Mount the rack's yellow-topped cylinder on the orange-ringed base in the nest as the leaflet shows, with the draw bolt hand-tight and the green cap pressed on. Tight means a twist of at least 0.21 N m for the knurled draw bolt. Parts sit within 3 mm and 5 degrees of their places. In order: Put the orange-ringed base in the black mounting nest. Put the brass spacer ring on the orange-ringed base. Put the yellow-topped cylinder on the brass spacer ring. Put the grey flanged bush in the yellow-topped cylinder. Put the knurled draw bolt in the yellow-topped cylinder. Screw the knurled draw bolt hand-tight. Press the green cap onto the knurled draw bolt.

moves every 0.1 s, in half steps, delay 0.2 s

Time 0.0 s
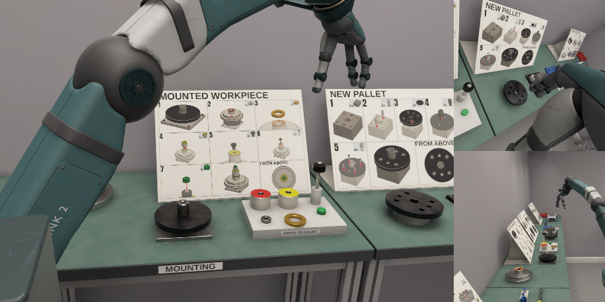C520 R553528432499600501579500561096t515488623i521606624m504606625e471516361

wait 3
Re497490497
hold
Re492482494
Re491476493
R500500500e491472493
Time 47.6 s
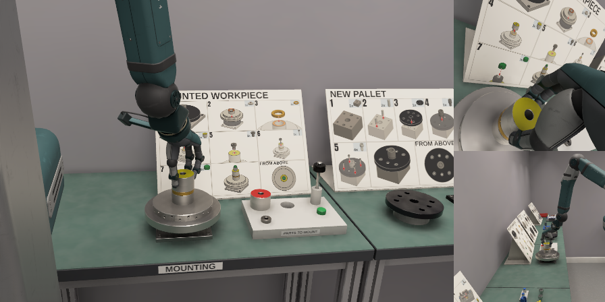C520 R478585448493600504548500588041t513518624i524574625m505575625e460449393

Rt501511498i500495499m500495499
R500504500t500499500i500501500m500501500
Rt500497500i499503500m500503500
R500502500498500501500t500496500i499505500m500505500
R500500500t501490500i500511500m500510500
R500496500t502492500i500509500m501508500
R499492498t502496500i500503500m501503500
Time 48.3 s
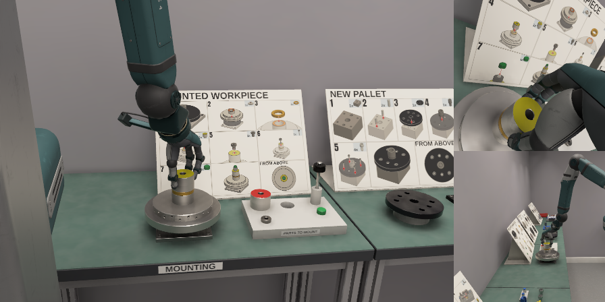C520 R478585448493600503548501588053t513513624i523580625m505581625e460449393

R500486500t501501500
R500472500
R500458500
R500454500t500501500
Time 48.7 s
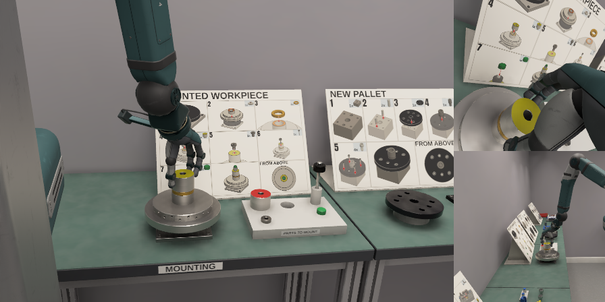C520 R478582448493600503548501588060t515509624i523584625m506584625e459447391

R499460498
R498476501
hold
hold
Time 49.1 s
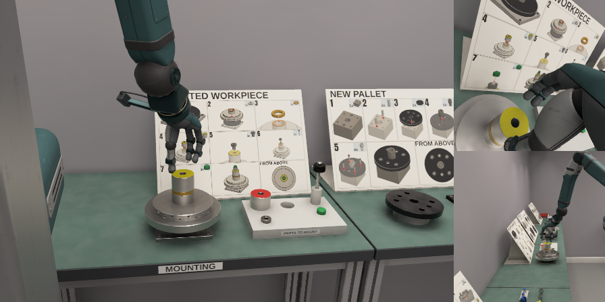C520 R478574448493600503548501588059t515510624i523584625m506584625e457441386

hold
hold
Rt500498501i499503501m500495499
Rt500491501i497510501m499479489
Rt500483500i494517500m499466471
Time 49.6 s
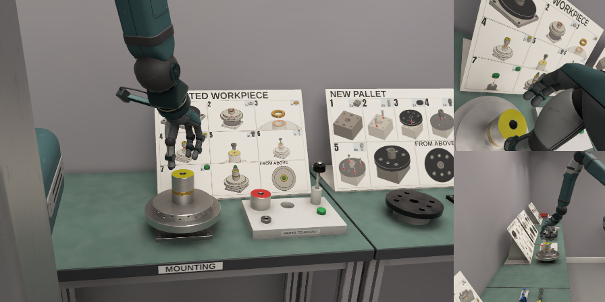C520 R478574448493600503548501588059t515509625i523585626m506581625e457441386

Rt500481498i494518498m500467457
Ri494512497m501482463
Rt500493498i497505498m501493478
Rm500499492
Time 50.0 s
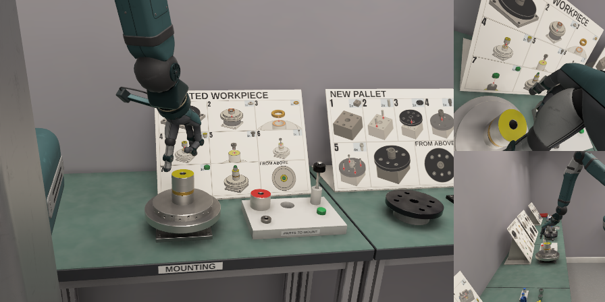C520 R478574448493600503548501588069t515491624i517604624m506545584e457441386

Rm500499496
hold
hold
hold
R519500493503508501500t500515501i500487501
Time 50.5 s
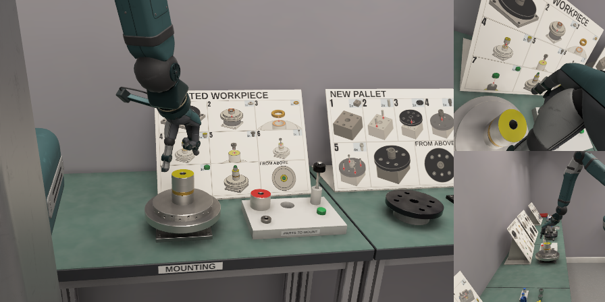C520 R478574448493600503548501588071t515488623i515604624m506544575e457441386

R537502489506518504500t500517499
R545510489511524507500t500516497i500488500
R550518487513528508500t500511491i500490489
R550522485514530510500t501512484i500488483
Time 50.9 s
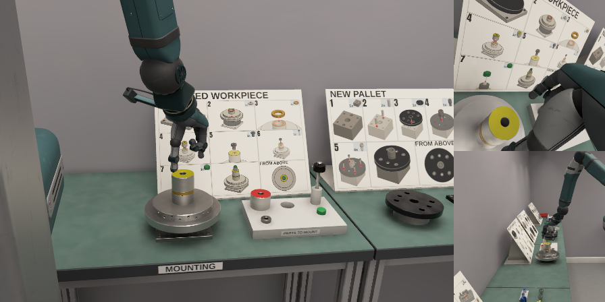C520 R485575447490599510560498580046t515505622i515590625m506544574e460442386

R552524484514532510500t501510486i501489484
R552526484516532509500t501511491i501491491
R552526484516530509500t500504498i500500501
R552528484516530509500t500510497i501491496m500500498
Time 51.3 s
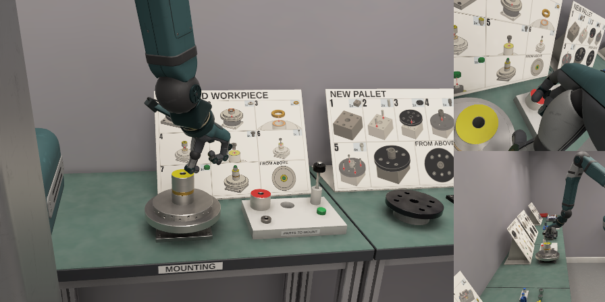C520 R496580444486596524577496563026t516519607i516575608m506544574e468447388

R552530484518530509500t500503499i500495499m501500500
R552530484518530509500i500500498
R552530484518528509500t501499501i500500501m500500501
R552532484520528508500t500501500i501495499m500500499
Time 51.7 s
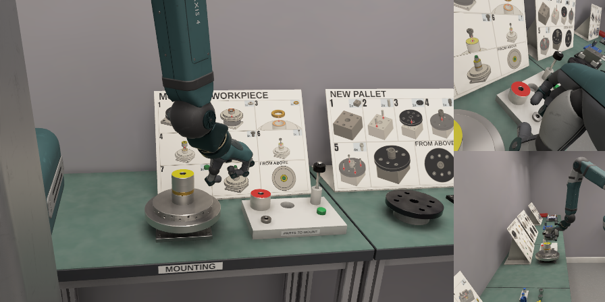C520 R505586442486592537589495546019t516523606i517571607m507544574e476455389

R552534484520528508500t501509497i503485495m500500497
R552536486520528510500t500502499i500498499m499500500
R550536487520528510500t500498501i499504502m500500501
R547536488520526508500i498508503
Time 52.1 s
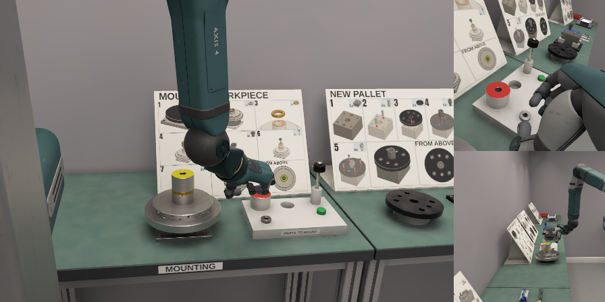C520 R518594440490583555597497523012t517527605i518564605m506544573e484465390

R541534490517522507500t500497501m500500501
R534530495512516504500
R526526502507508502500
R515516501504504501500
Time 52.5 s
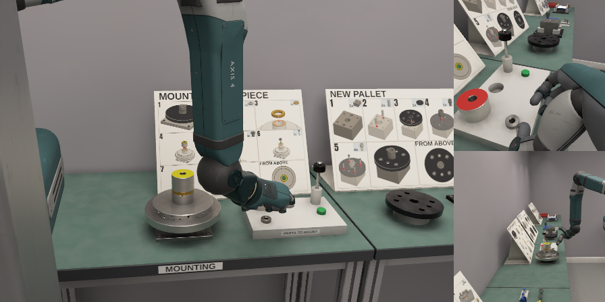C520 R526601439494576565600500509019t517523606i517570608m506544574e490475390

hold
hold
hold
R499512511500498500500
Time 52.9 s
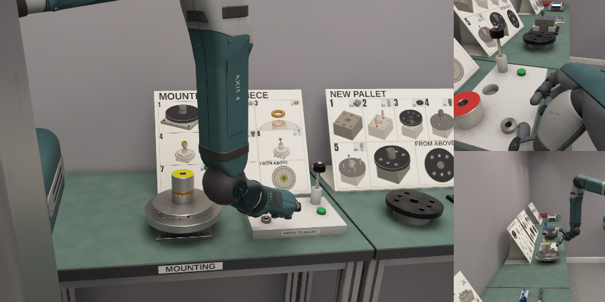C520 R527602439495575566600500507019t517523606i517570608m506544574e491478390

R495524523500496500500
R495530527500494500500
R496530527
R497526522500496500500
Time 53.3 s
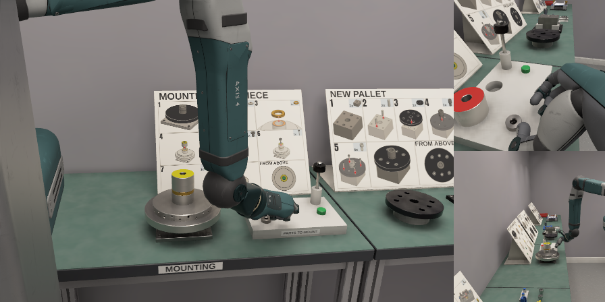C520 R526606443494575566600500510019t517523606i517570608m506544574e491482392

R498520518
R499510509500498500500
hold
hold
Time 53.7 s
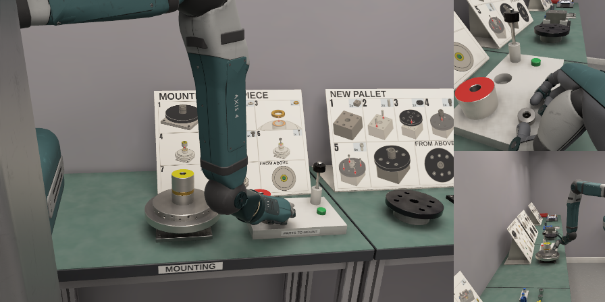C520 R526611447492575565599500512019t517523606i517570608m506544574e490487394

Rt501505500i501495500
hold
Rt500504500
Rt500502500i500495500
Ri500495500
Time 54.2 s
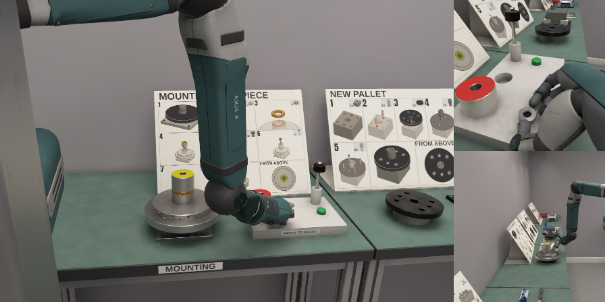C520 R526611447492575565599500512012t518528606i518566608m506544574e490487394

Rt500502500i500495500
Rt500499500i500499500
Rt500501499i501498499m500500499
Rt500504498i501495497m500500497
Rt500503498i500497498
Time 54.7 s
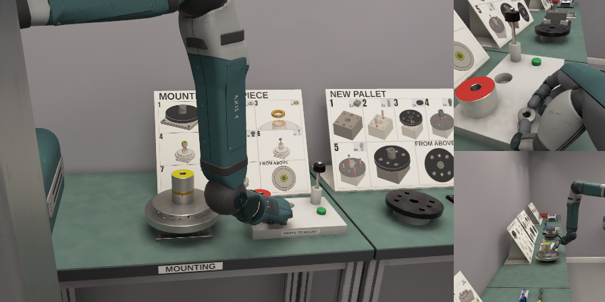C520 R526611447492575565599500512010t518528606i518563608m506543574e490487394

Rt500504498i500496498m500500497
R500498500t500504498i501495498m500500497
R500496500t500503499m500500497
R500492500t500502499i501495498m500500497
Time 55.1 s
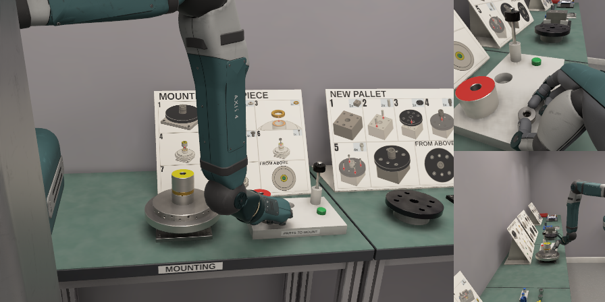C520 R526610447492575565599500512009t518529606i518563608m506544570e490487394

R500488500m500500497
R500482500m500500497
R498474501m500501498
R486466503500498500500
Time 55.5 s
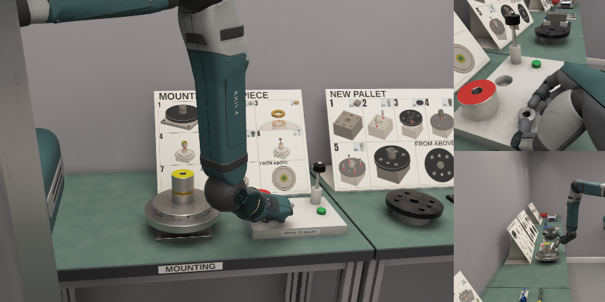C520 R526607447492575565599500512009t518529607i518563608m506544566e490484394

R471458502500496500500
R454448503500492500500
R438442504500490500500t500503498
R427440504500488500500m500500499
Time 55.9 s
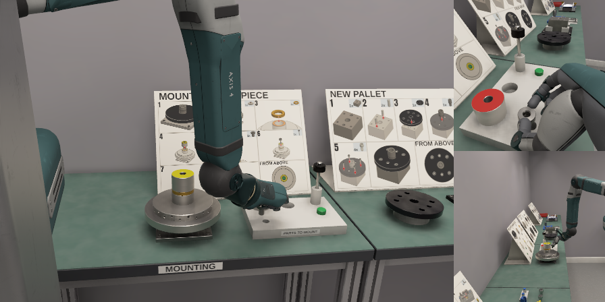C520 R520599447490575565599500515010t518529607i518563608m506545565e486475393

R424442505500486500500t500504498i501494498
R422444506500486500500i501493497m500500498
R420446507501486502500t500505497
R416448508501484502500t500506497i501492497
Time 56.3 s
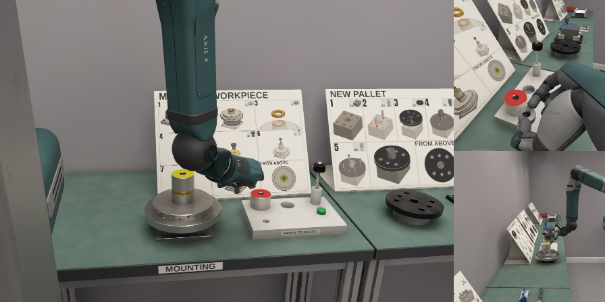C520 R502584448484575564597500525010t518529607i518563608m506545564e477462393

R416454508500484500500i501492496
R420462507500484500500
R428474506500486500500m500501499
R445494506501488502500
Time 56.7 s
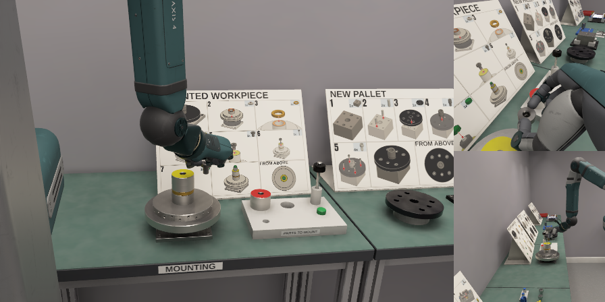C520 R485575448476575561593499536010t518529607i518563608m506545563e466451392

R462510507501492502500i501493497
R480512503t500503498i501495498
Rt500502498i501496498m500499501
Rm500499502
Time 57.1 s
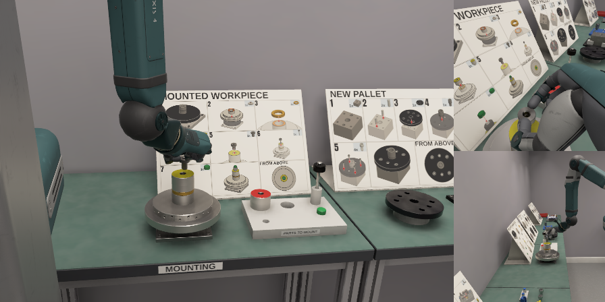C520 R478576449473575560591500541010t518529607i518563608m506546563e463451394

hold
hold
R500504500499498498500
R499508498499498496500
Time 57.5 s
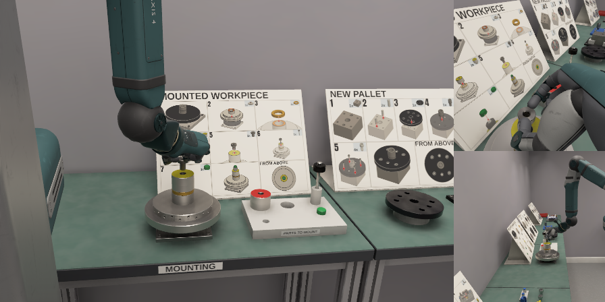C520 R478576449473575560591500541010t518529607i518563608m506545564e463451394

R499510498499498498500
R500512500499498498500
R500510500
R500510500
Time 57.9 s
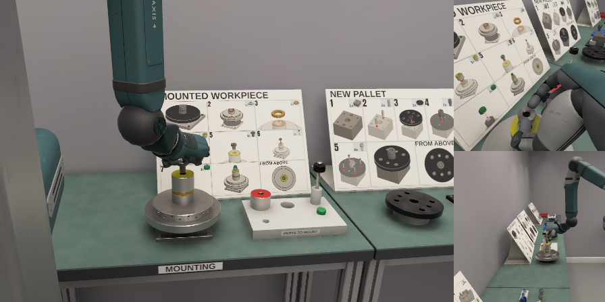C520 R478578449474576559591499542010t518529607i518563608m506545564e463453395

R502510499
R500510500
R500510500
R500510500
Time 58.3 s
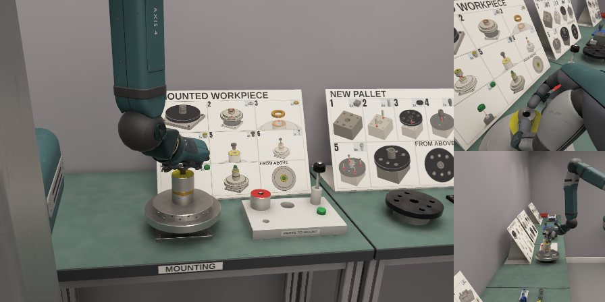C520 R478581449474576559591498542010t518529607i518563608m506545564e464455396

R500510500
R500510500
R500506500
hold
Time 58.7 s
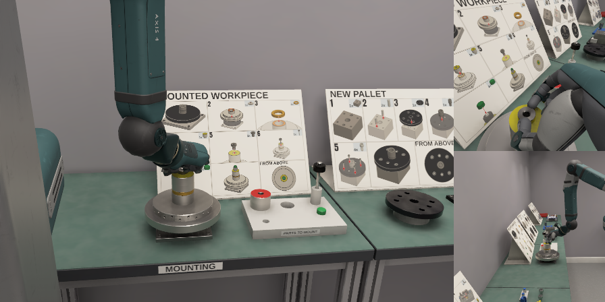C520 R478583449474576559591498542010t518529607i518563608m506545564e464457398

Rm500500501
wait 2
R500500500t500501500i500499500m500500499
Rt500499500i500501500m500500499
Rt500496501i500503500
R500498500t499494501i499506500
Rt499491500i499511499m500499504
R500496500i499509499m500499507
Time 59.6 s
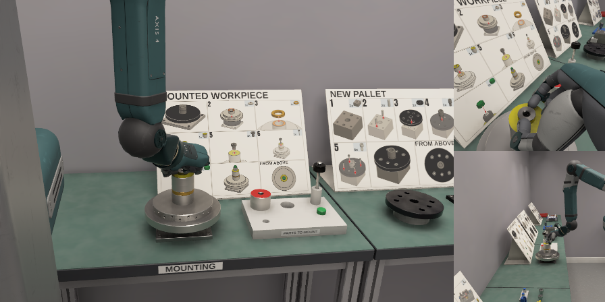C520 R478583449474576559591498542014t518526607i518566608m506545564e464457398

R500492500t499496499i499505499m500499507
R503488501m500500506
R511476502500502500500
R525466506497502499500
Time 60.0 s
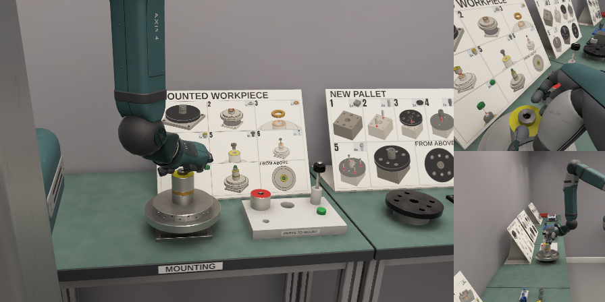C520 R478581449474576559591498542024t517519607i516575607m506543572e464456397

R552464516490500491500m500500501
R578470524482496485500
R595478529479494482500
R601484529476492481500
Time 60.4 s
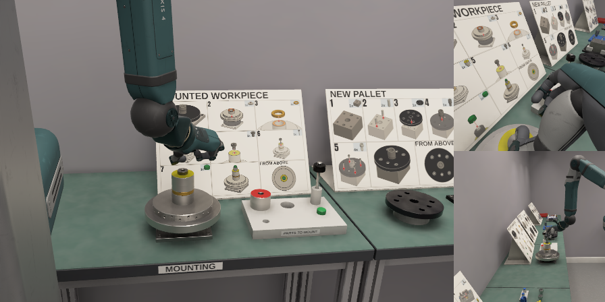C520 R489574452478581554590496543025t516519606i516574607m506543574e466449391

R603488528475490483500
R603490528475490483500
R605492527478488484500
R605494527478486484500
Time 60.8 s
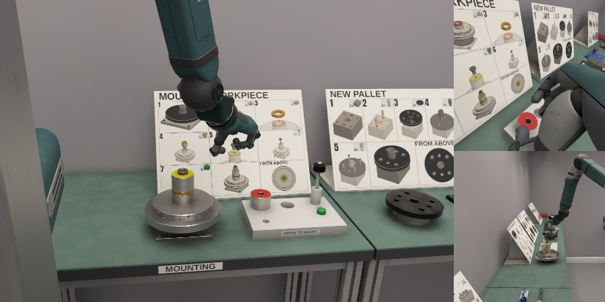C520 R511572458486592537586493551025t516519606i516574607m506543574e472450387

R605496527476484485500
R602500526476484487500
R602504526479484488500
R602506526479482488500
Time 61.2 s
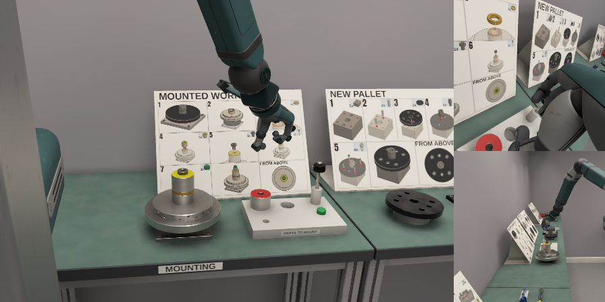C520 R533572464493598518579494562025t516519606i516574607m506543574e479457388

R593510525480482490500
R584514522482484491500
R563518516489490493500
R541520509
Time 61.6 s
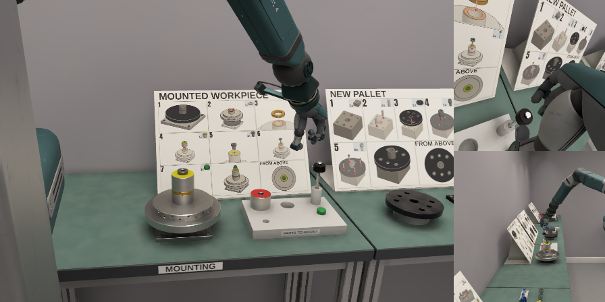C520 R554574469498600502569500572025t516519606i516574607m506543574e488473391

R520512504
R505504502
hold
R500500500500500500500
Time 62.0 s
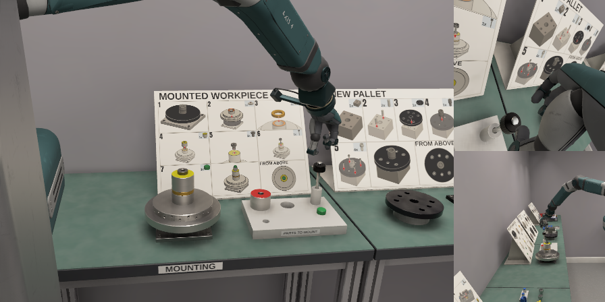C520 R559577471500600500569500573025t516519606i516574607m506543574e490480392

hold
hold
R498514501
R498530501
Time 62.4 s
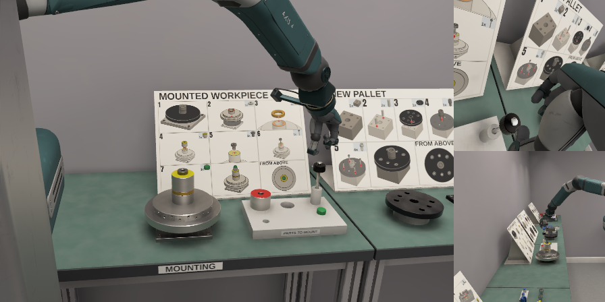C520 R559577471500600500569500573025t516519606i516574607m506543574e490480392

R500540500
R500538500
R499532498
R499524498
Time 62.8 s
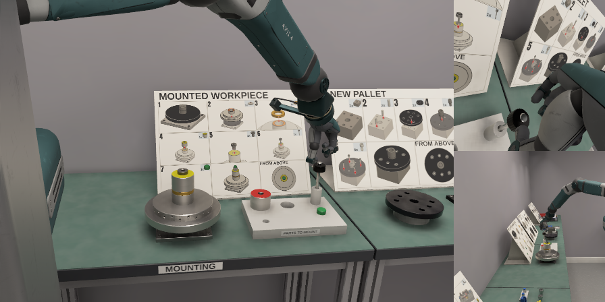C520 R559585471500600500569500573025t516519606i516574607m506543574e491485393

R500514500
hold
R500500500
hold
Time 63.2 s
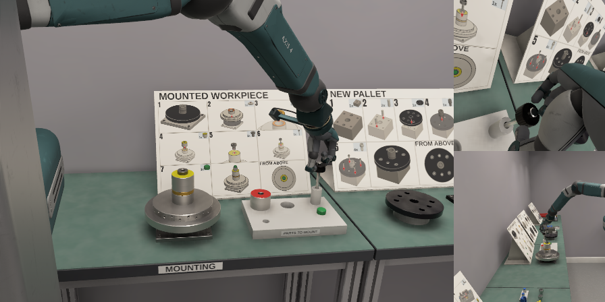C520 R559588471500600500569500573025t516519606i516574607m506543574e491488393

Rt500504500i500495500
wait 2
Ri500495500
Rt501503500i501495500
hold
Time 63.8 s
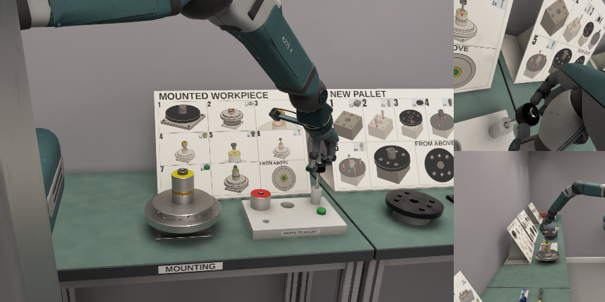C520 R559588471500600500569500573019t516523606i517570607m506543574e491488393

hold
Rt500501499i500497499m500500499
Rt500505498i501494497m500500497
Rt500509497i501491496
Rm500500497
R500498500t501510497i502490496m500500497
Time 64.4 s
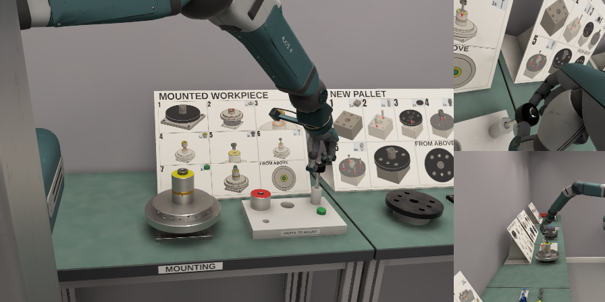C520 R559588471500600500569500573014t517525606i518566607m506543572e491488393

R500496500m500500497
R500490500i502489496m500500497
R500484500m500500497
R500478500
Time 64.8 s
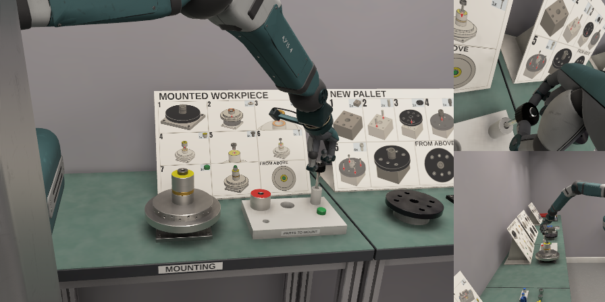C520 R559587471500600500569500573014t517526607i518566608m506543568e491487393

R500472500t500509496m500500497
R498462501
R495452498
R474450492500498500500m500501498
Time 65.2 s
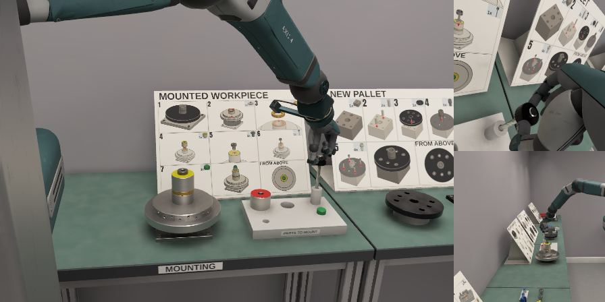C520 R559581471500600500569500573014t517526607i518566608m506543565e491482392

R451452487500496500500
R430454482498494501500
R416460476498492501500
R407464475500490500500
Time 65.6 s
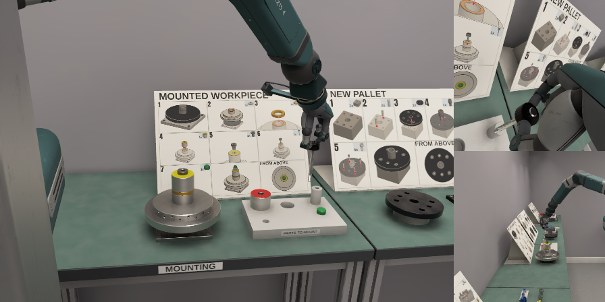C520 R550571468500600500566500575014t517526607i518566608m506544563e485467390

R405468476498490501500
R403470476499490503500
R402472474499490503500
R402474474498488501500
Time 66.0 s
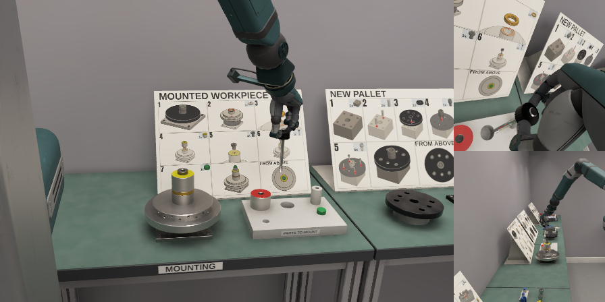C520 R530564462501600500561499579014t517526607i518566608m506544563e475451386

R402476474498488501500
R401478477499488503500
R399478478499488503500
R399482476498486501500
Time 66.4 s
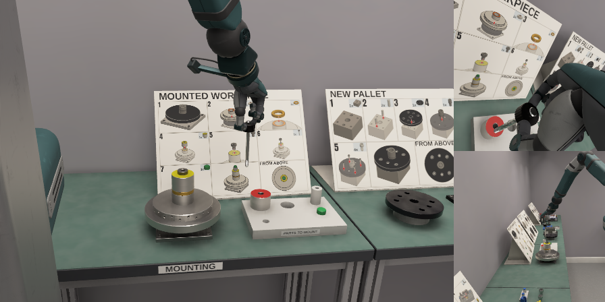C520 R506558456500600500552500585014t517526607i518566608m506544563e465440381

R400486475500484500500
R407490477498486501500
R417496480499488503500
R436506486499490503500
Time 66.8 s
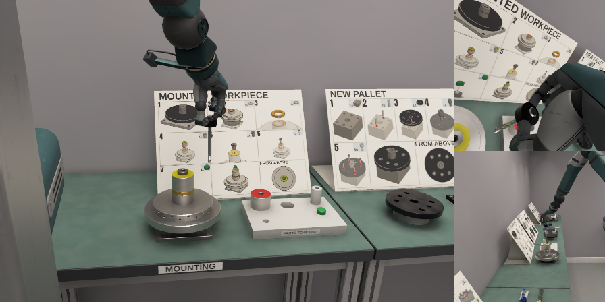C520 R488555451501600500544500590014t517526607i518566608m506544563e455432375

R455514492500492500500
R476510498
hold
hold
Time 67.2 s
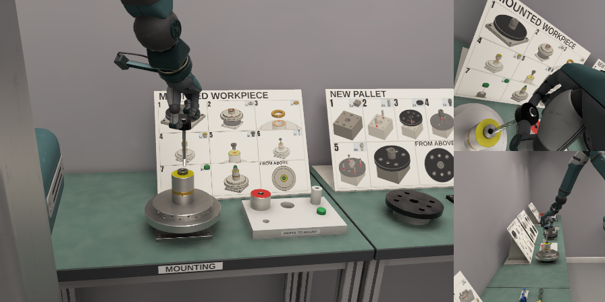C520 R479557448500600500539500592014t517526607i518566608m506544563e452431375

hold
R499500503498500501500
hold
R499504498502500499500
R499508498504500499500
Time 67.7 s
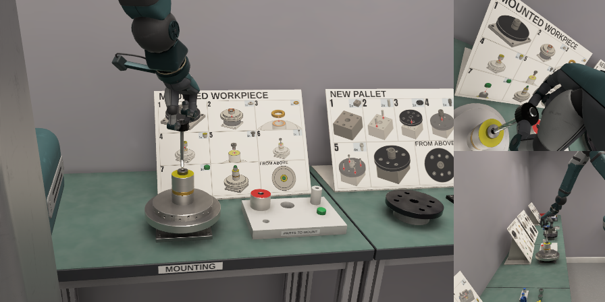C520 R478557448500600500538500592014t517526607i518566608m506544563e452431375

R499510498504500499500
R500512500
R500510500
R500508500
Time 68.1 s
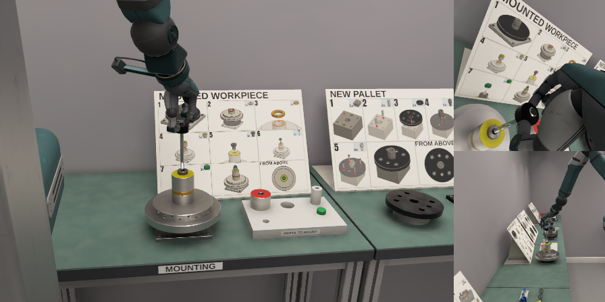C520 R478559448501600502539498592014t517526607i518566608m506544563e453432377

R500506500
R500502500
hold
hold
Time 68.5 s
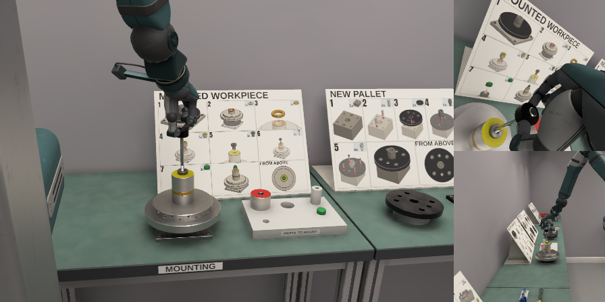C520 R478561448501600502539498592014t517526607i518566608m506544563e453433378

R500516500
R500536500
R500550500t499509497i502488494m500501500
R500554500498500501500
